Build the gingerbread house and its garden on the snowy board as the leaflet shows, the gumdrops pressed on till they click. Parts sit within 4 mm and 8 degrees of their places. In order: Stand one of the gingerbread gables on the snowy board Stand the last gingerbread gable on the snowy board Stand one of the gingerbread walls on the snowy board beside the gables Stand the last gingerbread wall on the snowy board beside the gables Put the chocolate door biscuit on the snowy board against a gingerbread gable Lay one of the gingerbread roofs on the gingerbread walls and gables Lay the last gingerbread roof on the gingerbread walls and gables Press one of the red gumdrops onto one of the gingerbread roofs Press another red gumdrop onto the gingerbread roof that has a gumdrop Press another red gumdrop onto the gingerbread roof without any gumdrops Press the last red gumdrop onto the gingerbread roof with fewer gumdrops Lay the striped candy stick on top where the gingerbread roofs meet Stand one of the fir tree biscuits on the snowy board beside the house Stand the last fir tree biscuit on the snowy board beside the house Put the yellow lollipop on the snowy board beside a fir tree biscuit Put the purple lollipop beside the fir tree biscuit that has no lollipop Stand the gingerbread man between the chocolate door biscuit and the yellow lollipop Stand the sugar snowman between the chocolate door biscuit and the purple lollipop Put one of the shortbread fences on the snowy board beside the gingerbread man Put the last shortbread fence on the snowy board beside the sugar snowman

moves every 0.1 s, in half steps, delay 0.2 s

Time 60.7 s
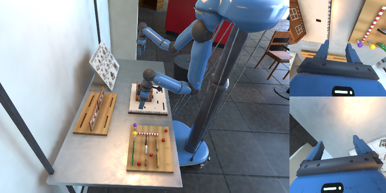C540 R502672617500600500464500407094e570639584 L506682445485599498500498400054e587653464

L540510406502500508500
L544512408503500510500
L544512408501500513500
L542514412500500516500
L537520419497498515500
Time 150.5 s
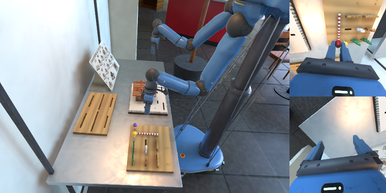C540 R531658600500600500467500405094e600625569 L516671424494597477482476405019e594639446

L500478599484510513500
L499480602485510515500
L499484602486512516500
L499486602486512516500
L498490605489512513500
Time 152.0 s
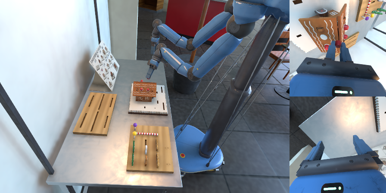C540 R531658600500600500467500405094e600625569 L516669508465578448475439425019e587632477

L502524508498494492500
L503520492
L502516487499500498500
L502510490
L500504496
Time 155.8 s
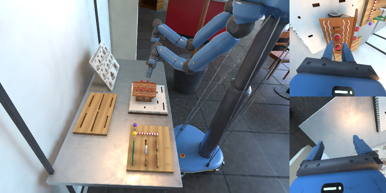C540 R531659600500600500467500405094e600625570 L517672516474581447477442422030e582627484

L467472432532488513500
L477480417527484509500
L490494406522478502500
L503510402518476495500
L514526400512476489500
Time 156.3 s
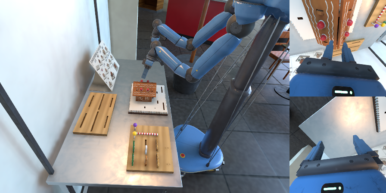C540 R531658600500600500467500405094e600625570 L508665500470590469490465407030e585634469

L521536401507478483500
L524540404505480479500
L525540406506486481500
L525538406507492483500
L522532403509496486500
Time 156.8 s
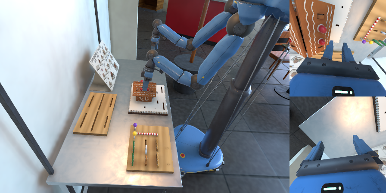C540 R531658600500600500467500405094e600625570 L511672473487596475508476403030e590637457

L519528402509502491500
L516526401510506497500
L516526401512510501500
L513528403512510505500
L510530402510510511500
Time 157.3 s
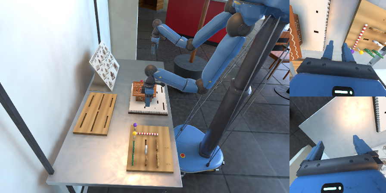C540 R531658600500600500467500405094e600625570 L517681445498599484507484402030e596639449

L509532405510508515500
L507536410512504519500
L504540426509502518500
L500542448506500515500
L497536468503500510500
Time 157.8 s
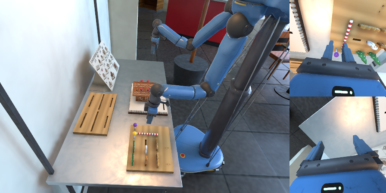C540 R531658600500600500467500405094e600625570 L519690419487599497500497400030e603640445

L495526487500500504500
L495516498
hold
hold
L500500500
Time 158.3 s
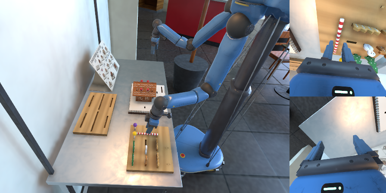C540 R531658600500600500467500405094e600625570 L519699411480598500500500400030e604640444

hold
hold
hold
L498508501
L497520499
L496530500
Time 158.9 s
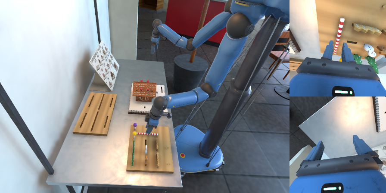C540 R531658600500600500467500405094e600625569 L519699411480598500500500400030e604640444

L493534499
L494530501
L496520500
L497510499
L500502500
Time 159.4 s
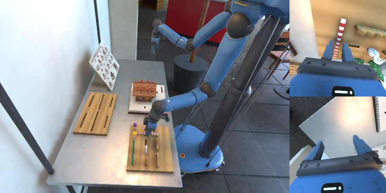C540 R531658600500600500467500405094e600625569 L517707411480598500500500400030e602640443

hold
L502498499500500500470
hold
L500500500
hold
hold
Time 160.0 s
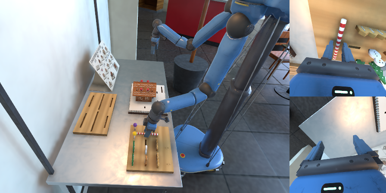C540 R531658600500600500467500405094e600625570 L517708411480598500500500400030e601640443

hold
L500498500
L500490500
L500480500
L503466501501498502500
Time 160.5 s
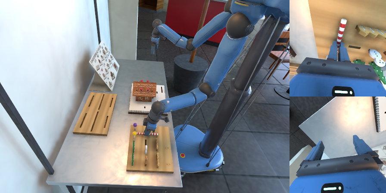C540 R531658600500600500467500405094e600625569 L517708411480598500500500400010e601640443

L505450504500494504500
L508434516503486505500
L511422530504478507500
L509422552505476504500
L507430573504482500500
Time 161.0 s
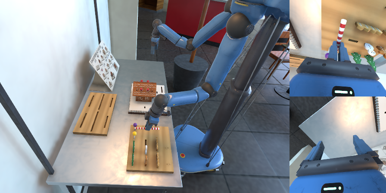C540 R531658600500600500467500405094e600625569 L518695413476597499508501400010e605640445

L501442588502492495500
L495454595497502490500
L493462599496508488500
L491466599497510490500
L492468601498510492500
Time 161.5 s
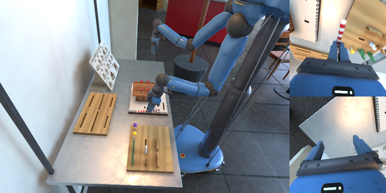C540 R531658600500600500467500405094e600625569 L519678435479598496517500401010e609640447

L491468604497510495500
L491468604499508498500
L489470605504506503500
L486472607505506504500
L486476607505508504500
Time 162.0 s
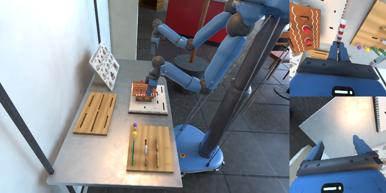C540 R531658600500600500467500405094e600625569 L517669463483598495509497400010e600640450

L485480605505508504500
L485484600504508503500
L487494588503508501500
L490504571501506502500
L494516544501504502500
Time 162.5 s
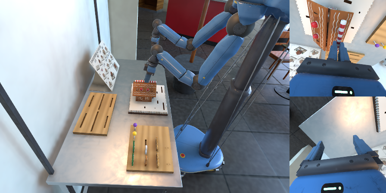C540 R531658600500600500467500405094e600625569 L513663492480598499503500400010e591638457

L499524519
L501524506
L501518502
L502510499
hold
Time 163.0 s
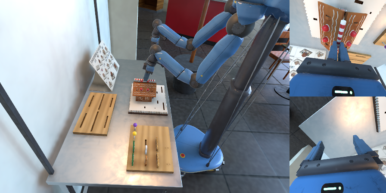C540 R531658600500600500467500405094e600625570 L512668500479598500500500400010e589637461

hold
hold
L501502497
L501506497500502500500
L502510499
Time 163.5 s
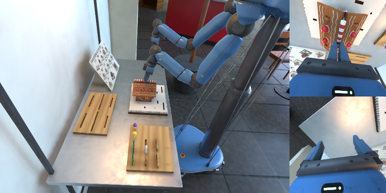C540 R531658600500600500467500405094e600625569 L512669500479598500500500400010e590637461

L502512499
L502512499
L502510499
hold
L500500500498500501500
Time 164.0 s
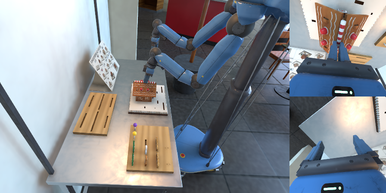C540 R531658600500600500467500405094e600625569 L513673499479598500499500400010e591637460

hold
hold
L500500500500500500514
hold
hold
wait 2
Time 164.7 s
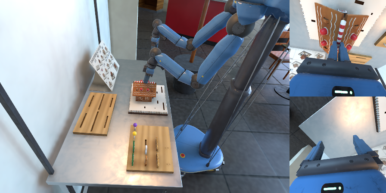C540 R531658600500600500467500405094e600625569 L513673500479598500500500400010e591637460

hold
L502498499
L504492498
L504482498
L503472494500498500500
L503468485500494500514
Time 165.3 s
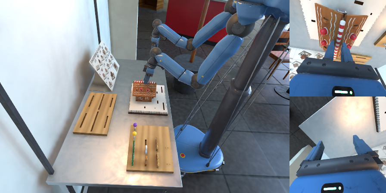C540 R531658600500600500467500405094e600625569 L513672499479598500500499400024e591637460

L501472468501486502500
L497480450501478502500
L494486431500470500500
L491492417500466500500
L488496412500466500500
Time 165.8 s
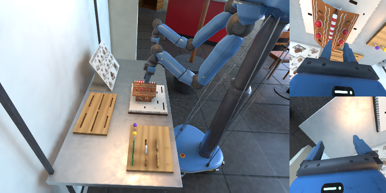C540 R531658600500600500467500405094e600625570 L513665491478598497513500401038e591637458

L487500410500466500500
L489502404500466500500
L489504400500464500500
L488508398497466499500
L488510398496468497500
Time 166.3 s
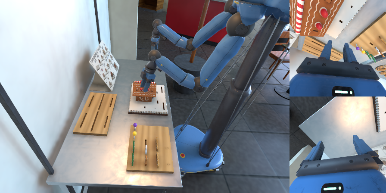C540 R531658600500600500467500405094e600625570 L509664465480598491545501411038e592638453

L490510399498468496500
L490510399498468496500
L490510399497468495500
L490512399497470495500
L493514400497470495500
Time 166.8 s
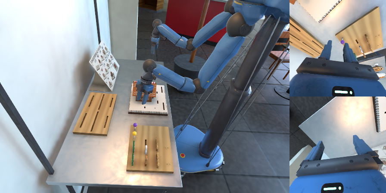C540 R531658600500600500467500405094e600625570 L506667437487598485570498429038e589638448

L493512400497468495500
L493512400497468495500
L493512400498468496500
L491514401497466499500
L491514401496466500500
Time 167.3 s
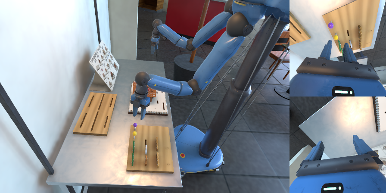C540 R531658600500600500467500405094e600625570 L503671408498598481588493454038e580634440

L489516402496466505500
L489518404495466507500
L490522411495468507500
L491528417494472510500
L492532437496480509500
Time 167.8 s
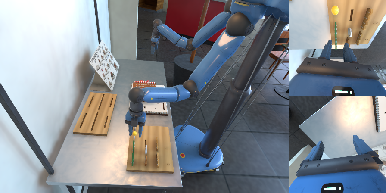C540 R531658600500600500467500405094e600625570 L500676381502598479599494485038e571629429

L497534459497486506500
L498528479
L498520492
L497510499
hold
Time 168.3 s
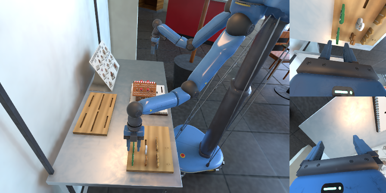C540 R531658600500600500467500405094e600625569 L499685368501597476600499500038e568625422

hold
hold
L502506499499500503500
L501514497
L499526494
L500536491
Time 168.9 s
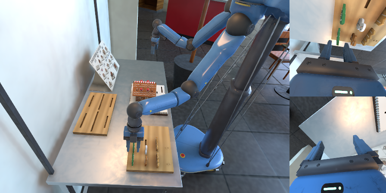C540 R531658600500600500467500405094e600625570 L499686368500597476600500500038e568625422

L500536491
L500530491
L501522493
L501514497
hold
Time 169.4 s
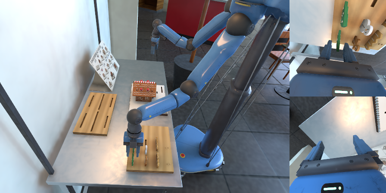C540 R531658600500600500467500405094e600625570 L499695366500597476600500500038e566624421

L500500500
L500500500500500500462
hold
hold
hold
hold
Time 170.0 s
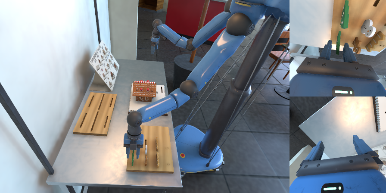C540 R531658600500600500467500405094e600625570 L499697365500597476600500500038e566623420

hold
hold
hold
L500496500
L500490500
L502482499
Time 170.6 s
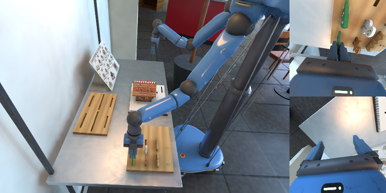C540 R531658600500600500467500405094e600625569 L499697365500597476600500500011e566623420

L502474499
L499464503501500502500
L494452510501500506500
L490442521500500513500
L484434542502500521500
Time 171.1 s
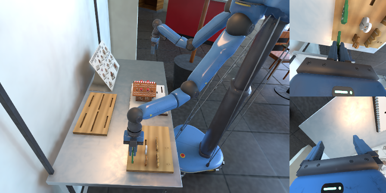C540 R531658600500600500467500405094e600625569 L498690366498597476600502500011e567624421

L481434564504502529500
L482438579506502529500
L485444589507502526500
L491452595508504520500
L497460598509506513500
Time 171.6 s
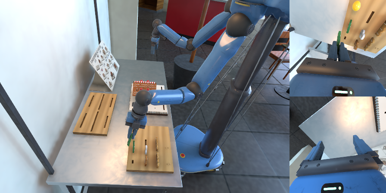C540 R531658600500600500467500405094e600625569 L494672381476595479597525499011e577631429

L503468602509506504500
L507476605511506499500
L512480604511506494500
L514484605510504493500
L514488605510504493500
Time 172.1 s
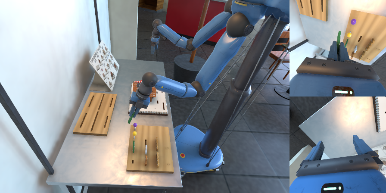C540 R531658600500600500467500405094e600625569 L495662409468594488595532497011e584636438

L516488604510504493500
L519488605508504494500
L519488605509506495500
L517486606512506498500
L517484606513506500500
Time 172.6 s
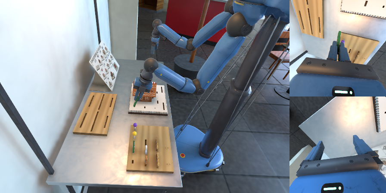C540 R531658600500600500467500405094e600625569 L500659438473596496596526495011e587637445

L519484605513506502500
L520484604515506503500
L521486606518506504500
L521486606518506504500
L523490605516504501500
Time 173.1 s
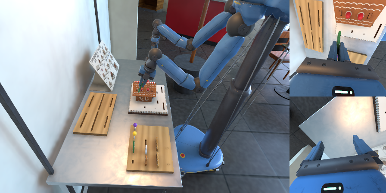C540 R531658600500600500467500405094e600625569 L505654467472596510596529493011e590638450

L523494605514504497500
L520502607512504494500
L516512604508502489500
L511524600499498485500
L509536595491496482500
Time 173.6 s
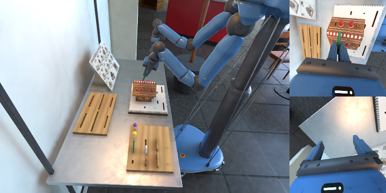C540 R531658600500600500467500405094e600625569 L512653496475594523596527493011e591638455

L506542585484494481500
L503546575475492482500
L500546565471492483500
L502544555470492486500
L503548546469494489500
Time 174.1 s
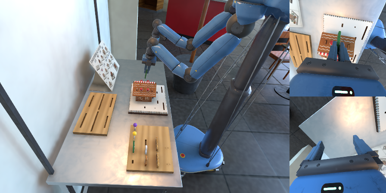C540 R531658600500600500467500405094e600625569 L514664520491599506599509496011e581632469

L503554537469496492500
L504560525475496495500
L503562514483498498500
L503552505
L503538501498500501500
